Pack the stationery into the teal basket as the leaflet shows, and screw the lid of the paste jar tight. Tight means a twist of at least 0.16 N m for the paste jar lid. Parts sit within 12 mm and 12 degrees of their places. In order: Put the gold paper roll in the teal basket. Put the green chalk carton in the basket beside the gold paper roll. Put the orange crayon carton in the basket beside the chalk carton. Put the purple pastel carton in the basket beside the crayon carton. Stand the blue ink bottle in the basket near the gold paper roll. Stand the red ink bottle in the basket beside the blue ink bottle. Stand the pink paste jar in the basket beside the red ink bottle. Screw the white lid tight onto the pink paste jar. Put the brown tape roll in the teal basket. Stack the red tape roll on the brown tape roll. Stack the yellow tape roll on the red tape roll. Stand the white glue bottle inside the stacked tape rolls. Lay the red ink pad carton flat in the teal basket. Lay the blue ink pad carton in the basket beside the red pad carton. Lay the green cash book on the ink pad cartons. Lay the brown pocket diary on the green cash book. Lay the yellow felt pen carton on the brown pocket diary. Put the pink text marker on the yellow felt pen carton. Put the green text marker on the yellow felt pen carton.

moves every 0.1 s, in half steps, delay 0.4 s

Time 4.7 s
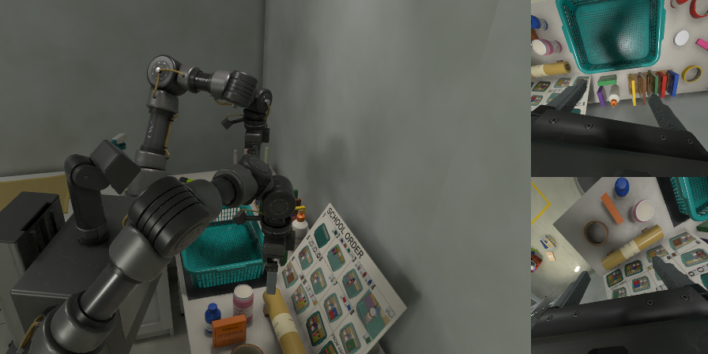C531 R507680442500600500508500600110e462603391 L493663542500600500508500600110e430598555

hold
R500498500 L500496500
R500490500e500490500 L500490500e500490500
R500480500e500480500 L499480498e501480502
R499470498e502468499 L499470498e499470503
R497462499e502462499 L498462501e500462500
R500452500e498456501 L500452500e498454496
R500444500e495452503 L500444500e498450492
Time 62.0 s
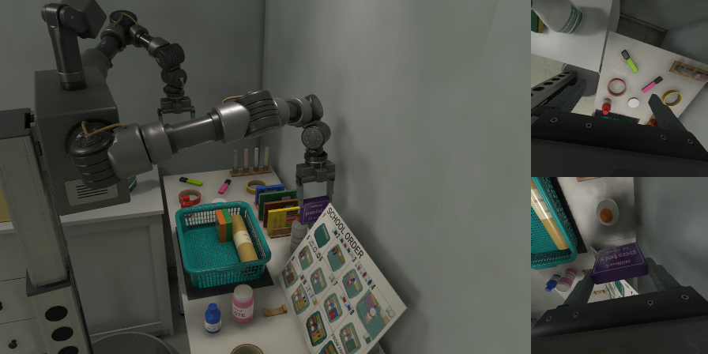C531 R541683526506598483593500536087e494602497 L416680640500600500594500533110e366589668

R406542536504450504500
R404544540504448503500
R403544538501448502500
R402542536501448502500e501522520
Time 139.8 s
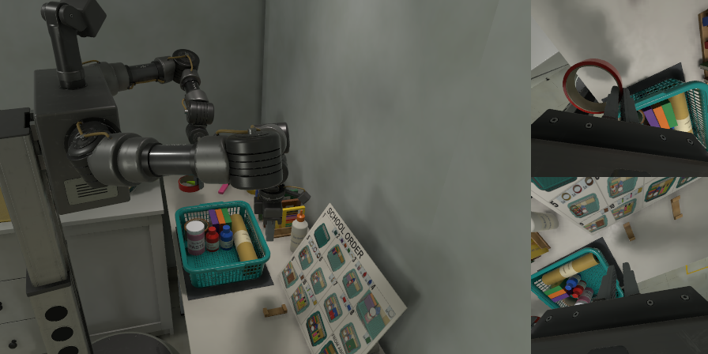C531 R506685482500600500506500400013e494595426 L444714586500600500590500455006e428616637

L516498407500520500500
L510500432500516500500
L506500459498510501500
L502500481
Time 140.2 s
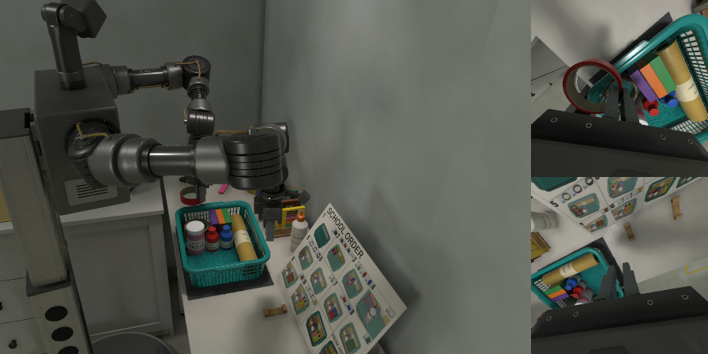C531 R506685482500600500506500400013e494595426 L448713563500600500580500440006e441616616

hold
L500500500
hold
hold
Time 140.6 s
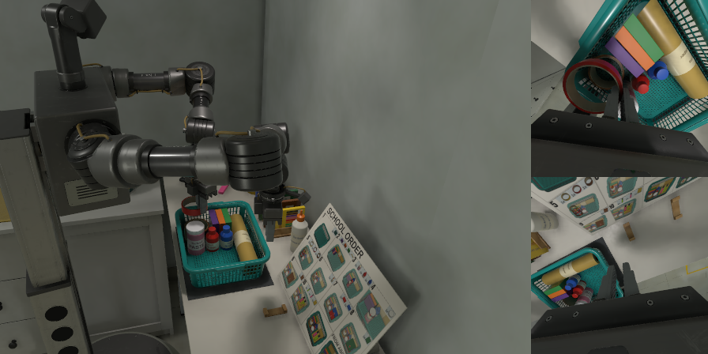C531 R506685482500600500506500400013e494595426 L451713548500600500572500431006e445616602

L500506500
L501516502
L502530504
L504540503
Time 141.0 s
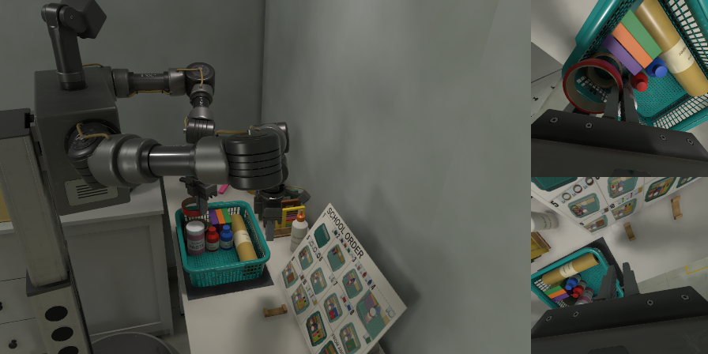C531 R506685482500600500506500400013e494595426 L451713547500600500572500431006e445617601

L503546501
L503548501501500497500
L502542499
L502532499
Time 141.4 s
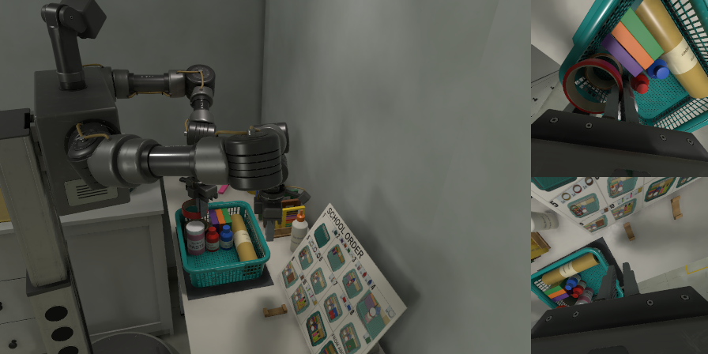C531 R506685482500600500506500400013e494595426 L451716547500600500572500431006e445619601

L499524498
L500518500
L500514500
L500508500
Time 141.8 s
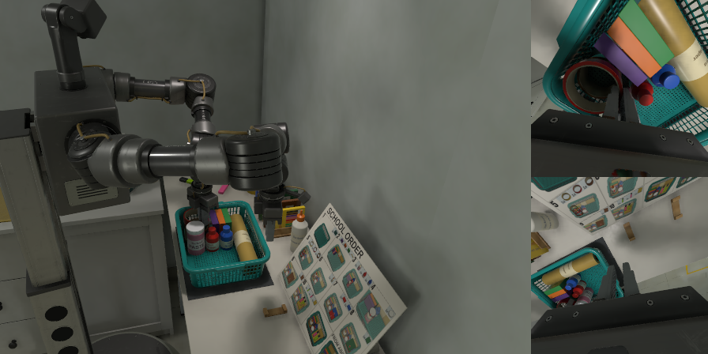C531 R506685482500600500506500400013e494595426 L452725547501600500572500431006e445627600

hold
L500500500
hold
hold
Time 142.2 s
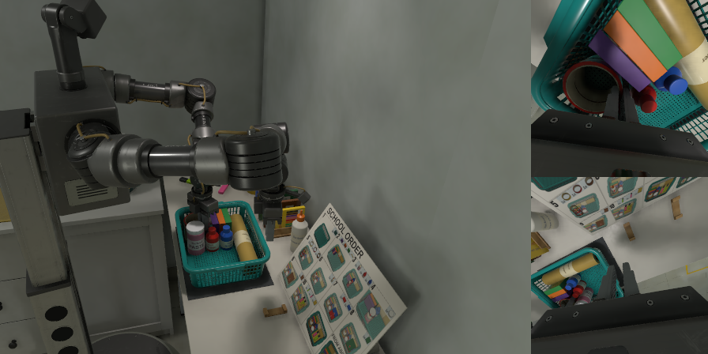C531 R506685482500600500506500400013e494595426 L452729547501600500572500431006e445630599

L500500500501500502514
L500500500501500502507
hold
hold
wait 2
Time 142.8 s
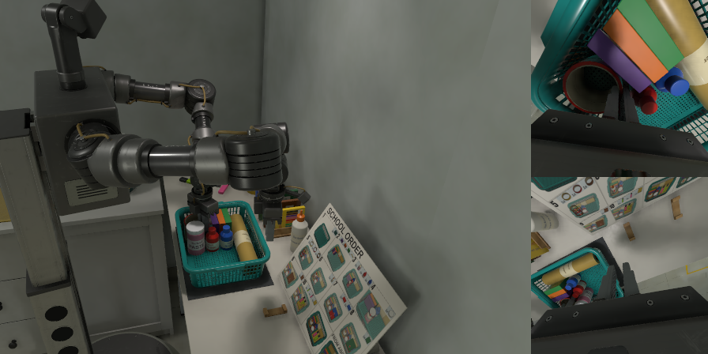C531 R506685482500600500506500400013e494595426 L452730547500600500572500431007e445630599

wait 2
L498492501
L498482501
L501460502e503464505
L504440503e504448503
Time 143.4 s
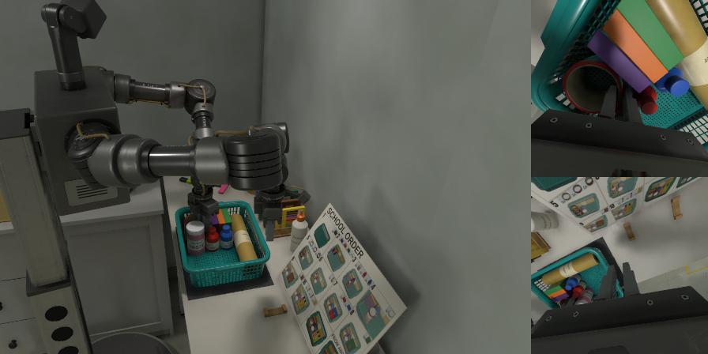C531 R506685482500600500506500400013e494595426 L452730547500600500572500431013e445630599

L508418512500496500500e500432518
L513412529500490500500e494428537
L522438565500480500500
L533474600500468500500
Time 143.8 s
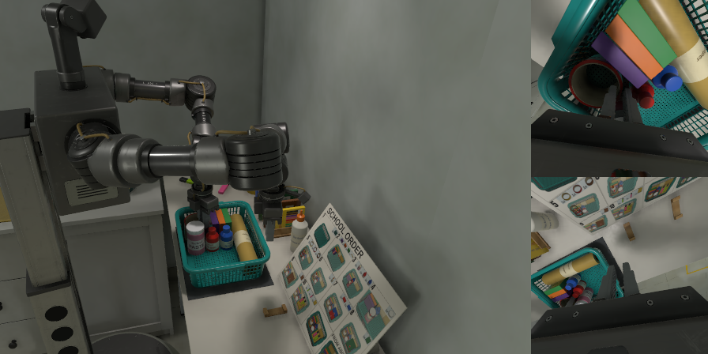C531 R506685482500600500506500400013e494595426 L452724547500600500572500431013e445627599

L536514616498462501500
L540532619498460501500
L544536617500460500500
L545532614502460499500
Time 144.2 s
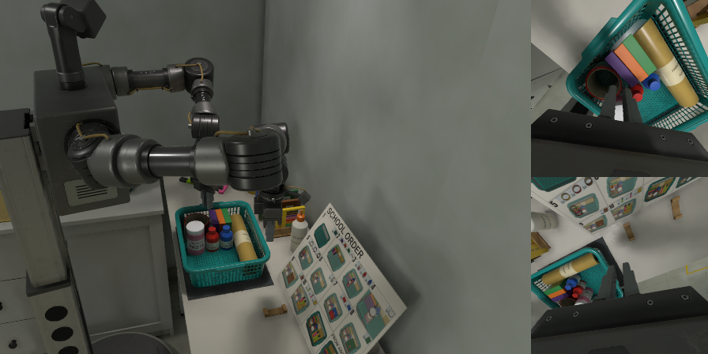C531 R506685481500600500506500400013e494595426 L456710556501600501579500438013e444614606

L547530615502460499500
L549532619500460500500e471520544
L548534621500460500500e477522534
L547536620499460498500e481522525
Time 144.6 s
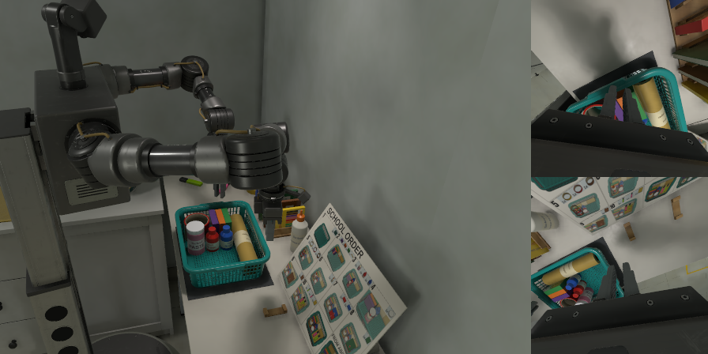C531 R506685482500600500506500400013e494595426 L464716580500600500593500463013e437617624

L545536619501460497500
L542534618502460499500
L540532610502462499500
L539524595502466499500
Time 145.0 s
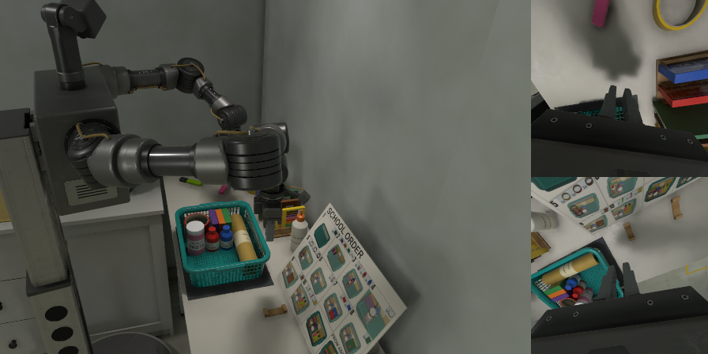C531 R506685482500600500506500400013e494595426 L474723604500600500600500490013e431622633

L530516572502476499500
L520510544499484498500
L510504520
L503502505502498499500
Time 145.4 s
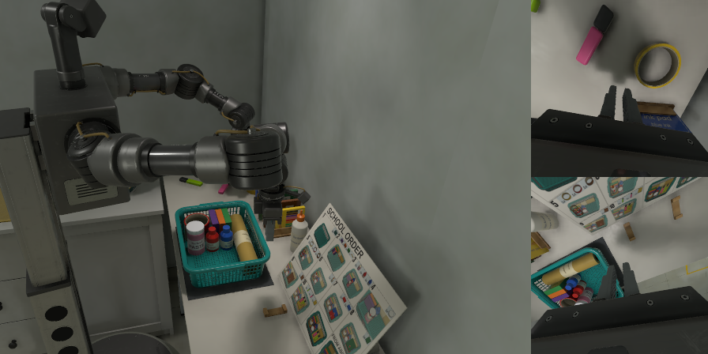C531 R506685482500600500506500400013e494595426 L482729627500600500598500518013e429628634

hold
hold
hold
L502508499500500500511
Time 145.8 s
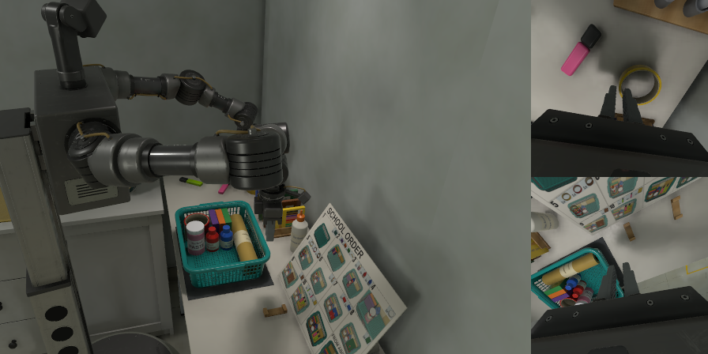C531 R506685482500600500506500400013e494595426 L486731636500600499596500528013e431632631

L503518501
L503532501
L504538503
L503542501
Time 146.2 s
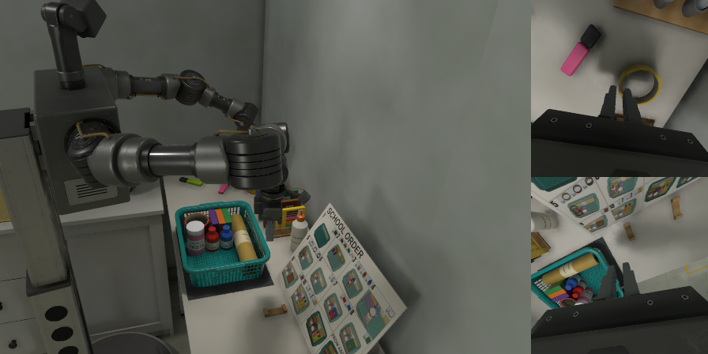C531 R506685482500600500506500400013e494595426 L486731636500600500596500527013e431632630

L502538499
L499528498
L500516500
hold
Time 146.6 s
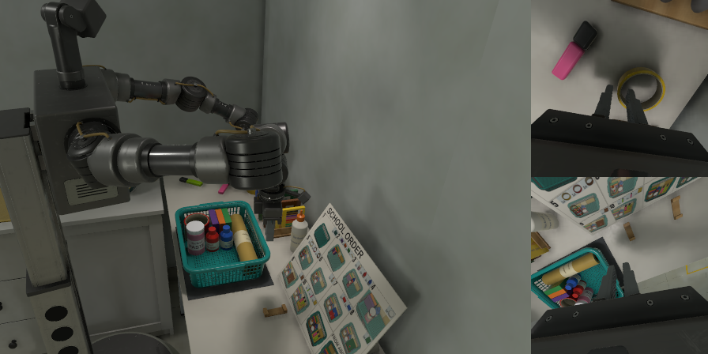C531 R506685482500600500506500400013e494595426 L486738636500600500596500527024e433637626

hold
hold
L500500500500500500476
hold
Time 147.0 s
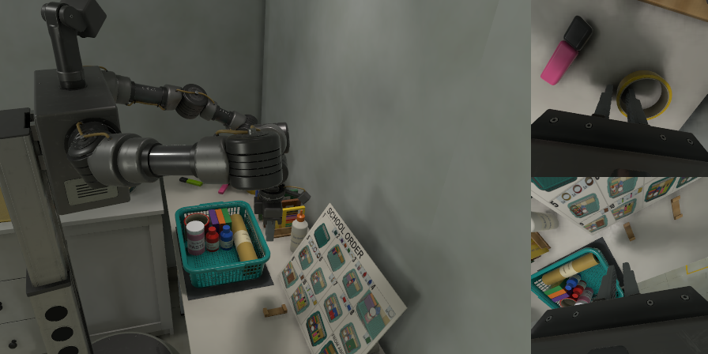C531 R506685482500600500506500400013e494595426 L486743636500600500596500527024e433643622

hold
hold
hold
hold
hold
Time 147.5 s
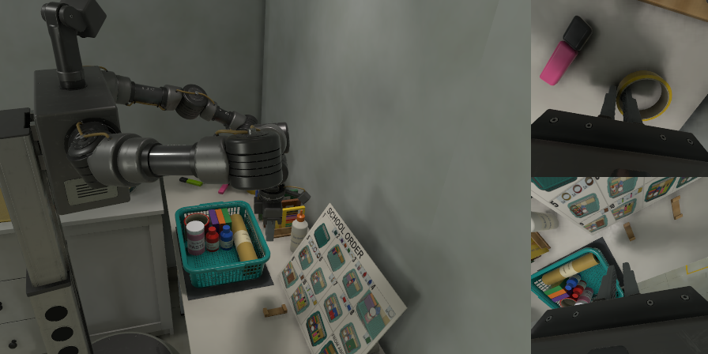C531 R506685482500600500506500400013e494595426 L486743636500600500596500527007e433643622

hold
L499492498
L499482498
L500460500
L500440500
L502414499500504500500
L499400494498512501500
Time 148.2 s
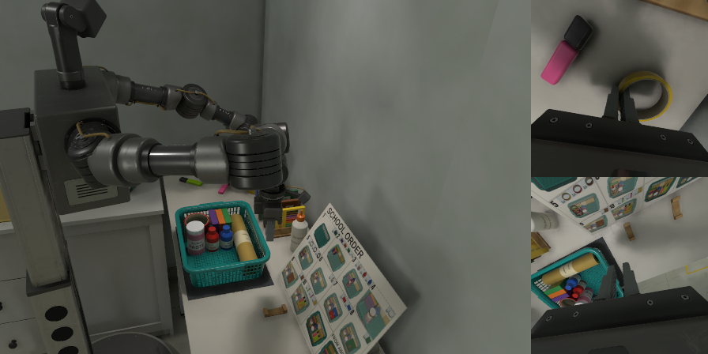C531 R506685482500600500506500400013e494595426 L486742636500600500596500527006e433642622

L494402476498532501500e488414533
L487418457498552501500
L479446446501566502500
L476468445501572502500
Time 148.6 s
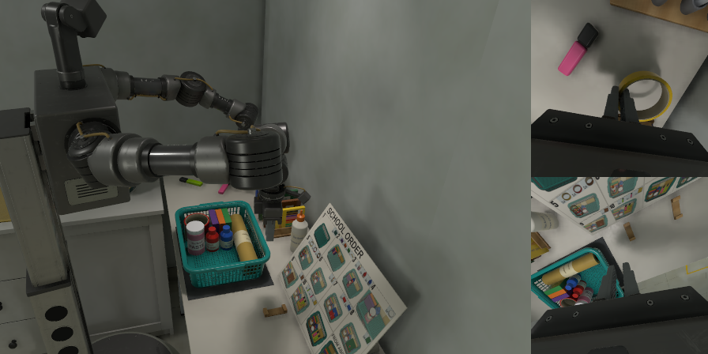C531 R506685482500600500506500400013e494595426 L487729636501600501597499525006e432633629

L476486445500574500500
L477492446498576501500
L477494446498574501500
L476494445500574500500e507470487
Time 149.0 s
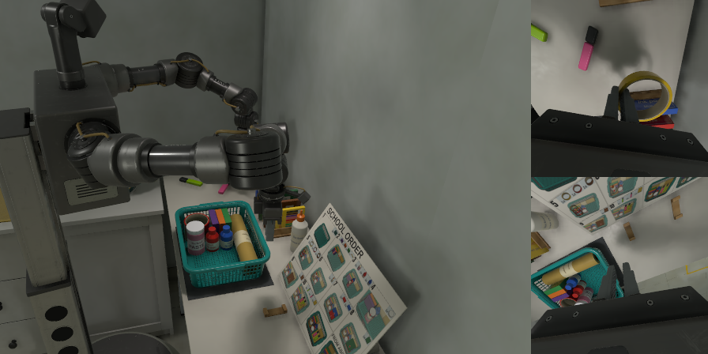C531 R506685482500600500506500400013e494595426 L484714627500600500599500488006e430618635

L476494445500572500500
L478494444500574500500
L479492446500572500500
L477490446500574500500
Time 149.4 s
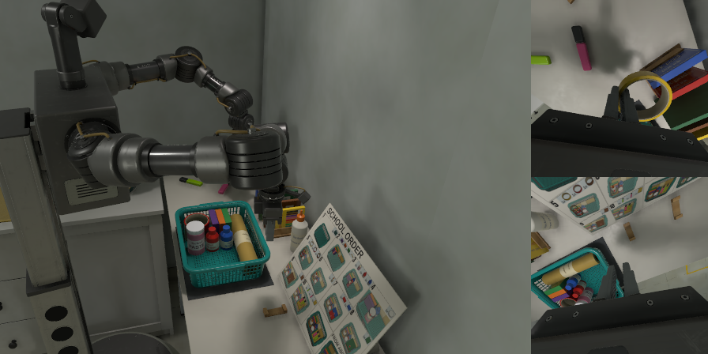C531 R506685482500600500506500400013e494595426 L479713616500600500580500439006e429612635

L477492446498574501500
L476496445499574503500
L477496446500572500500e511496481
L479496446500574500500
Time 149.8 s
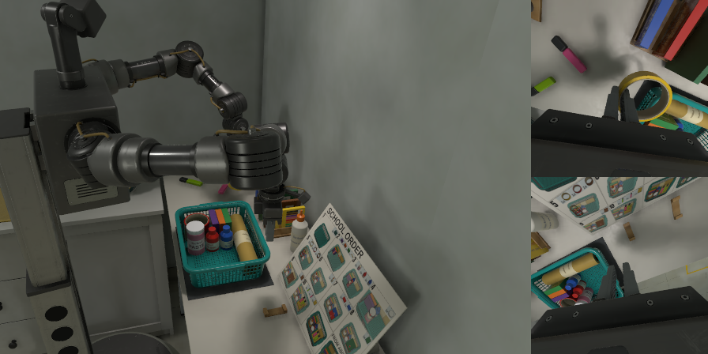C531 R506685482500600500506500400013e494595426 L475711605500600501539500408006e431607632

L480496447500572500500
L479494446498572501500
L478494444498572501500
L480494443500572500500
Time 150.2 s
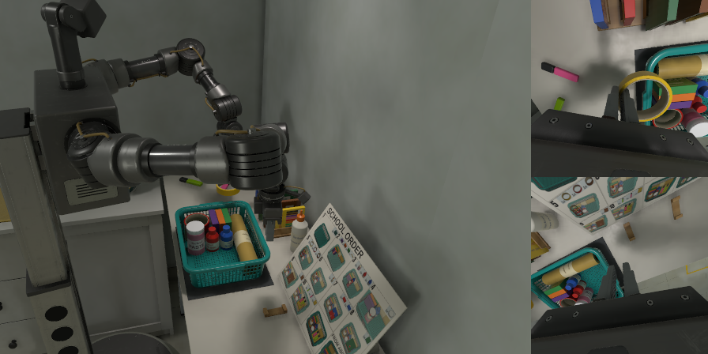C531 R506685482500600500506500400013e494595426 L470710594500600500487500401006e434603627

L481494445500574500500
L480494447500574500500
L478494448498574501500e513476455
L476494449498572501500e512476453
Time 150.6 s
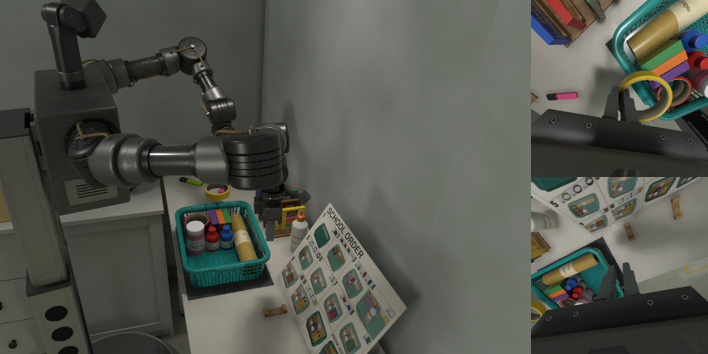C531 R506685482500600500506500400013e494595426 L466709583500600500440500420006e436601622

L476496447500572500500e513484455
L477496446500574500500
L477498446500574500500
L479498446500574500500e511508465
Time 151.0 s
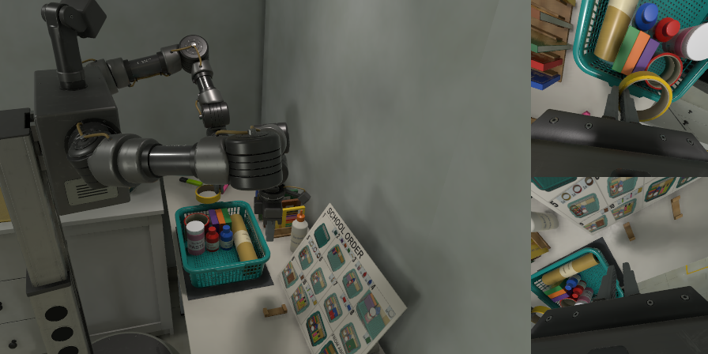C531 R506685482500600500506500400013e494595426 L463708573500600500411500455006e440597613

L480496443500572500500
L480496443500572500500e511512463
L480504447500568500500e511518465
L479516455498560501500e511534474
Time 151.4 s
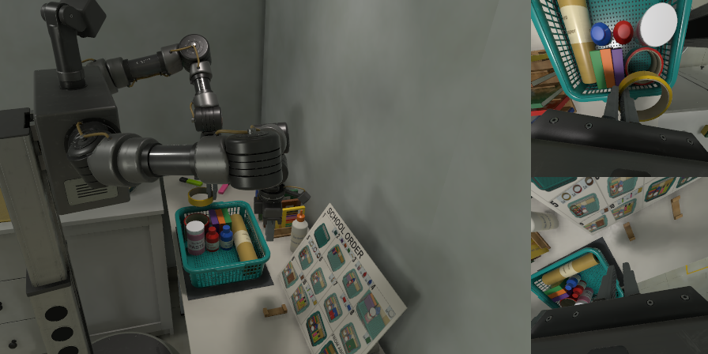C531 R506685482500600500506500400013e494595426 L457708561500600500401500513006e442595603

L487522471500540500500e510536484
L495524487500520500500e507538496
L498516496
L500506500
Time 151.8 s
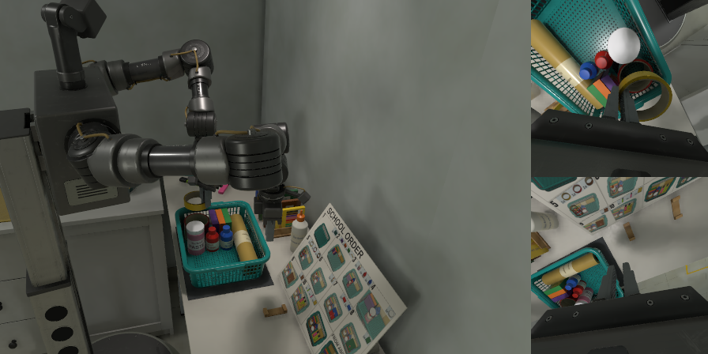C531 R506685482500600500506500400013e494595426 L453708549500600500419500558006e444597596

hold
hold
L500504500
L501512502
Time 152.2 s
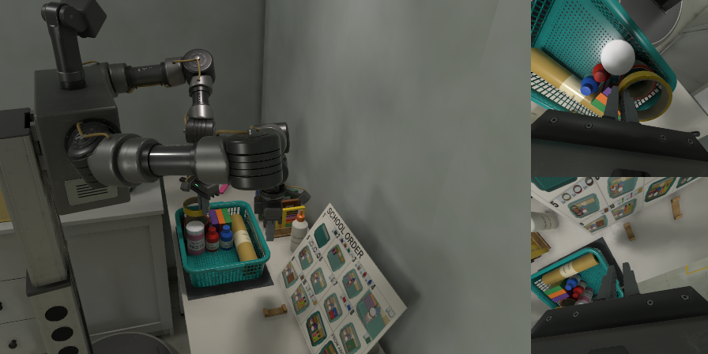C531 R506685482500600500506500400013e494595426 L452712546500600500428500569006e446604594

L502524504e502534508
L502532504e502552513
L499536503
L499534503500502500500
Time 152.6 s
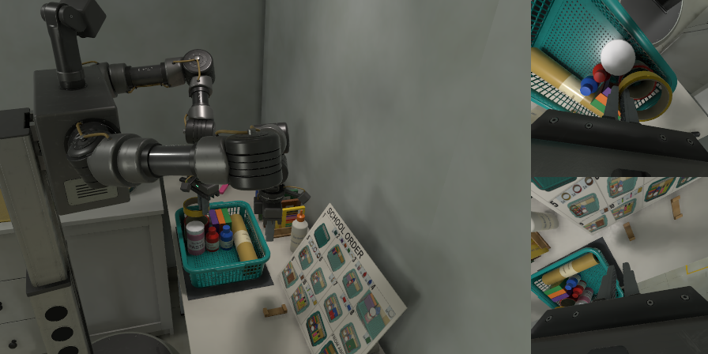C531 R506685482500600500506500400013e494595426 L452712546500600500428500569006e446604594

L498530501
L496522497
L496516497
L498510501
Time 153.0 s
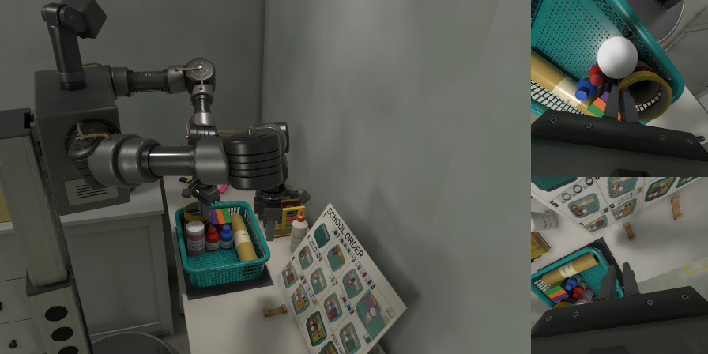C531 R506685482500600500506500400013e494595426 L453718547500600500428500569006e446612596

hold
hold
hold
L500500500500500500514
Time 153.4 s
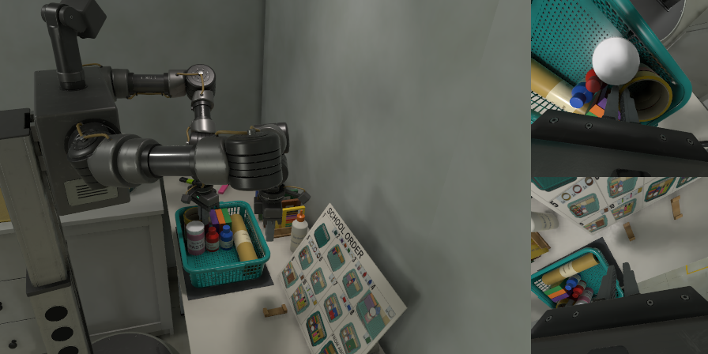C531 R506685482500600500506500400013e494595426 L452723547500600500428500570006e447617595

L500500500500500500507
hold
hold
hold
hold
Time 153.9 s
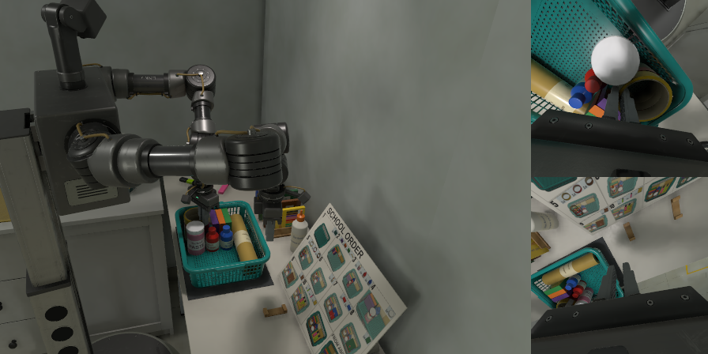C531 R506685482500600500506500400013e494595426 L452724547500600500428500570006e447617595

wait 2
R506502512500502500531 L500490500
R514506529500504500500 L498478501
R527514554500508500500 L499458503500498500500
R539520577500512500500 L499442512500494500500
R544524596500514500500 L490438539500478500500
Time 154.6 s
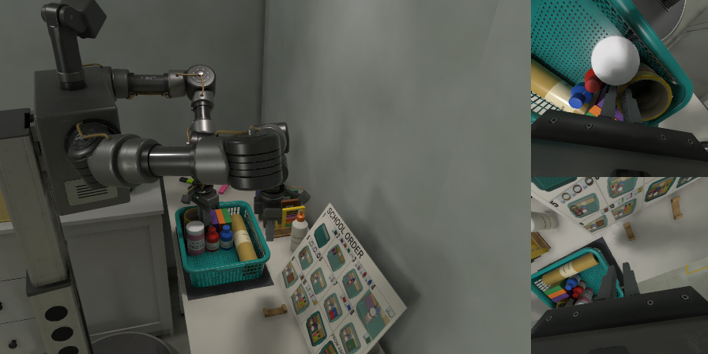C531 R506685482500600500506500400013e494595426 L452724547500600500428500570013e447617595

R546526609500516500500 L475448571500458500500
R547524620499516498500 L467460595500444500500
R549520623499516498500 L466470605500438500500
R550520620501518497500e501520634 L467472611501436502500
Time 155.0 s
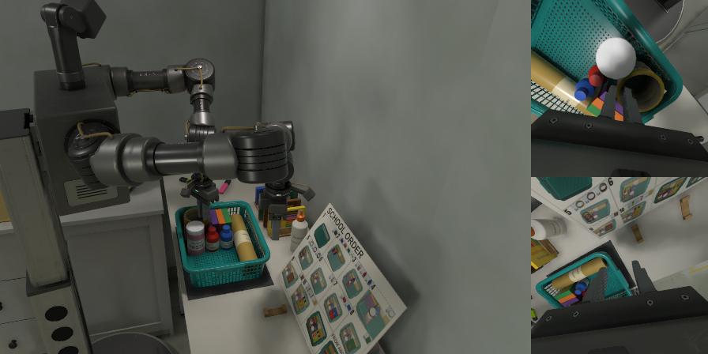C531 R510687489500600500502500400044e498597437 L452718547500600500428500569013e446611597

R550522612502518499500e491520628 L468474608501436502500
R550522603501516497500e483528625 L469472608500436500500
R547520593501514497500e475534623 L468472604500436500500
R534514572501510497500 L468470604500438500500
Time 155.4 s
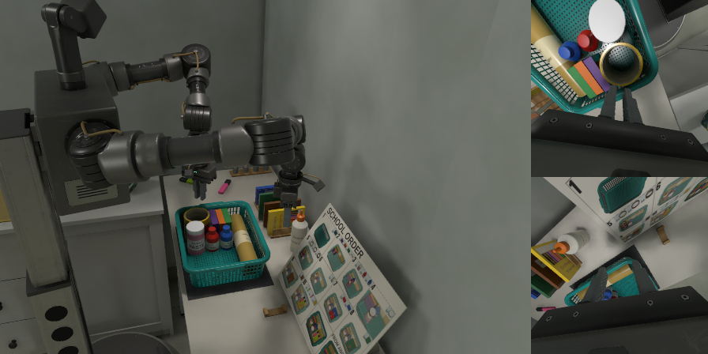C531 R521693515499600499490499401044e502601462 L447707565501600500408501539013e440604615

R523508549502506499500 L468470604501438502500e416472583
R512504523 L466470600501436502500e411472577
L465470599501436502500e403478574
L466468600500438500500e395480567
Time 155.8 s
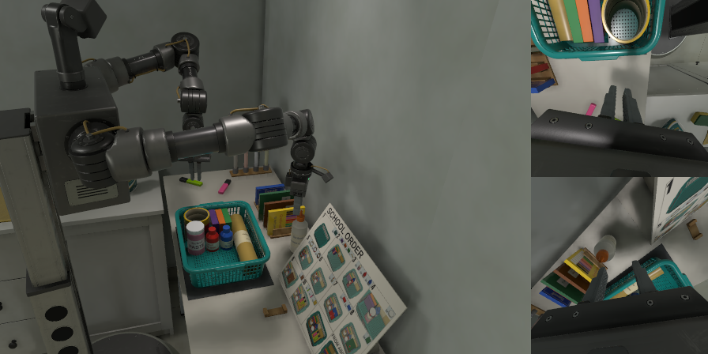C531 R530697536500600500478500402044e498607488 L440701586501600500400501494013e426599636

L468466604500438500500
L466468605500436500500
R500498500 L464472601501438502500
L467476595503440501500
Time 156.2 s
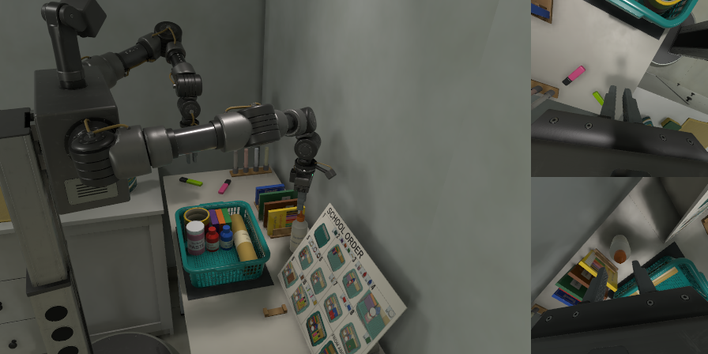C531 R533699543500600500476500403044e495610497 L433695608500600500413500451013e408594653

L473478583503446501500
L482482563501460502500
L494486541500476500500e469492505
L499494521502488499500e488490499
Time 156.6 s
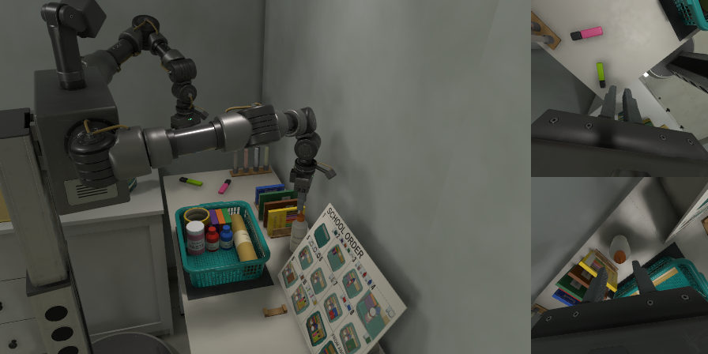C531 R533698542500600501476501403044e495610497 L426689629500600499442499418013e385592664

Le499494498
hold
hold
hold
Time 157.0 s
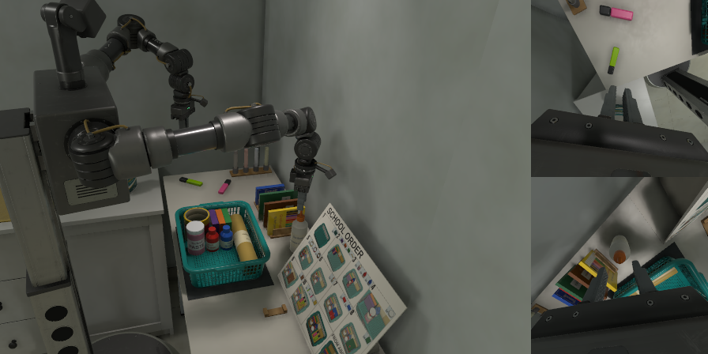C531 R533698542500600501476501403044e496610497 L422685642500600499469499405013e372592668

R500506500
R502516499
R502528499497502499500
R504536498
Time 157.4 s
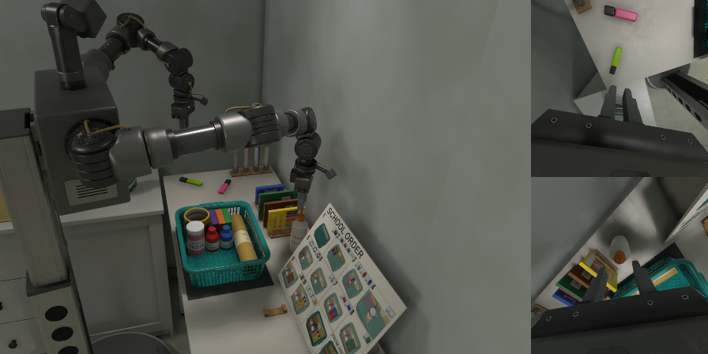C531 R534698542500600501476501403044e496610497 L422685643500600500471500404013e372591668

R500544500500500500500
R499544498
R497542499
R497534499
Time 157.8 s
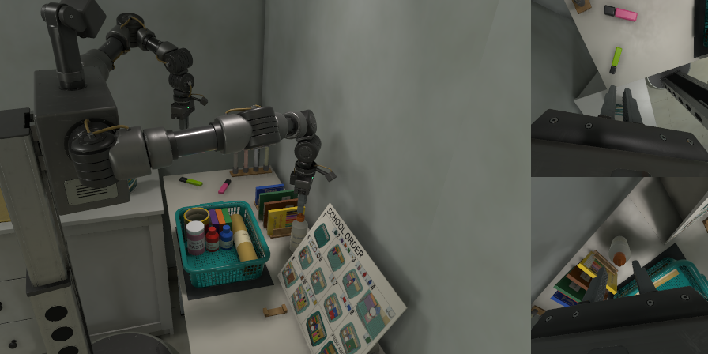C531 R534701542500600500475500403044e495612498 L422685643500600500470500404013e372591668

R498522501
R500512500
hold
hold
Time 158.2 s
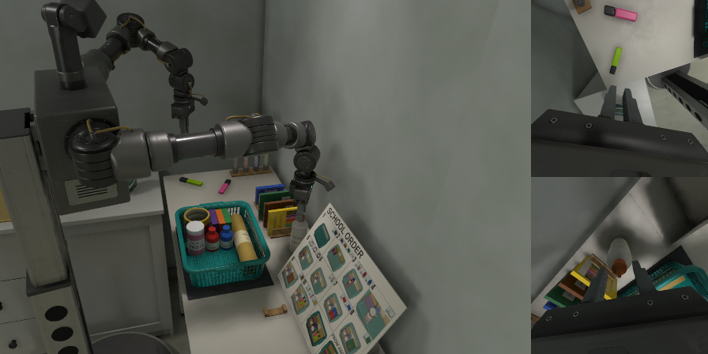C531 R534710542500600500475500403044e495618499 L422685643500600500470500404013e372591668

hold
R500500500500500500471
hold
hold
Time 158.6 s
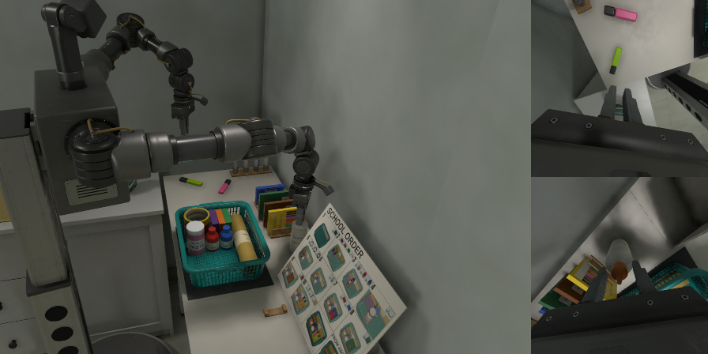C531 R534713542500600500475500403044e494620500 L422685643500600500470500404013e372591668

hold
hold
hold
hold
hold
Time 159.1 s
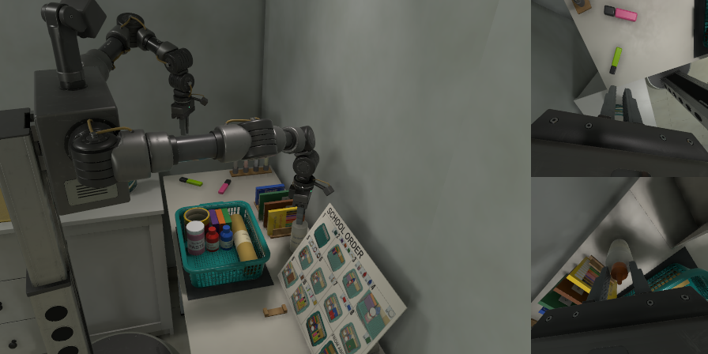C531 R534713542500600500475500403027e494620500 L422685643500600500470500404013e372591668

R499492498
R499482498
R502460499
R500440500
R497412499
R487398502500496500500
